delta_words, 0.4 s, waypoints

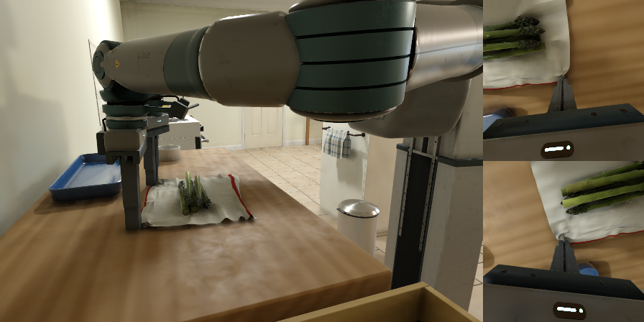R -232 221 697, -5 100 -1, -15 -2 -99, 2. L -194 221 464, -5 100 -1, 23 0 -97, 2. Base. Camera 235, 0 24 97, 100 2 0

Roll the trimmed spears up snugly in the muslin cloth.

R down 4 tipaway 0 open 1 L down 3 tipaway 0 open 1
